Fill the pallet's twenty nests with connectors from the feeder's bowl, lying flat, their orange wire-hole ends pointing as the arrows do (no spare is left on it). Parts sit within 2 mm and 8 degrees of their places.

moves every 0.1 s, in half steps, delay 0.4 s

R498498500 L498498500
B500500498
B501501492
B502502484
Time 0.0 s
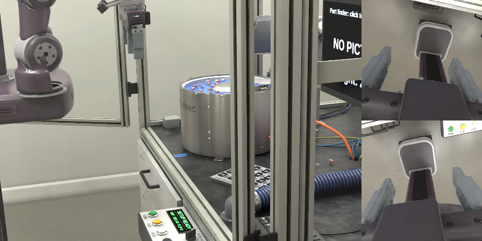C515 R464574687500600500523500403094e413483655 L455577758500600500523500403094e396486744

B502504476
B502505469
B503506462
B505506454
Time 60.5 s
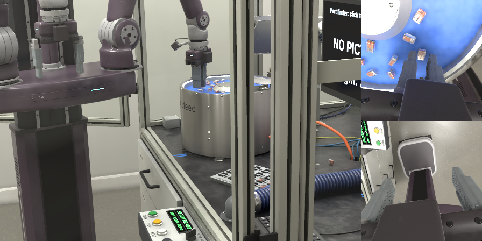C515 R420574623500600500412500453094e376482663 L513617766500600500441500419019e484500743

L500508500500502500500
L500508500
L500508500
L500506498
hold
L498500500
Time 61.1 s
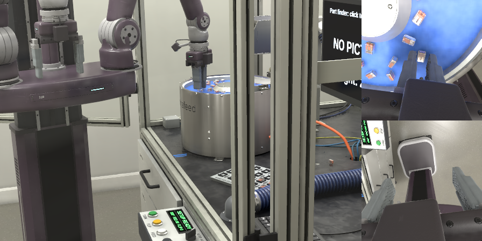C515 R420574623500600500412500453094e376482663 L513618766500600500440500420019e485501744

L498500500500500500490
hold
hold
hold
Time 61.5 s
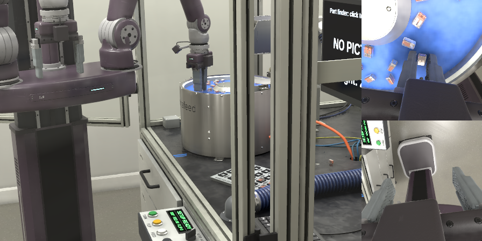C515 R420574623500600500412500453094e376482663 L513619766500600500440500420019e485502744

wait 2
L498486500
L498474500
L499458498
L499446494
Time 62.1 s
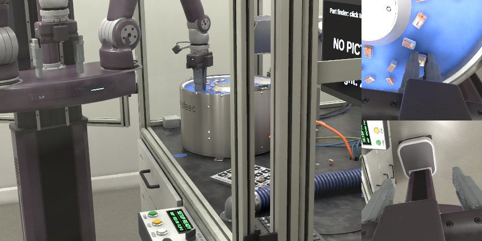C515 R420574623500600500412500453094e376482663 L513620766500600500440500420012e485502744

L512442476500498500500
L530446454500496500500
L543466432498490500500
L552488420498484500500
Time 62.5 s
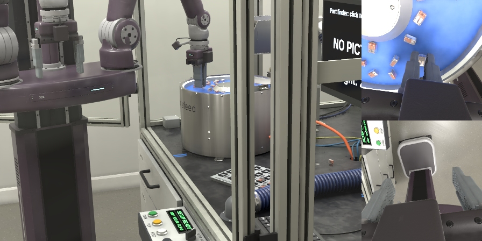C515 R420574623500600500412500453094e376482663 L513613765500600500440500420012e481497740

L556500413498478500500
L556504413498472500500
L554506414498466500500
L553508416499464498500
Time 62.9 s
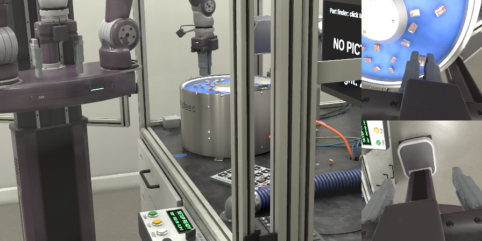C515 R420574623500600500412500453094e376482663 L520604755500600501445501417012e481494732

L551508416497464497500
L551506416497464497500
L553508416498464500500
L553512418498464500500
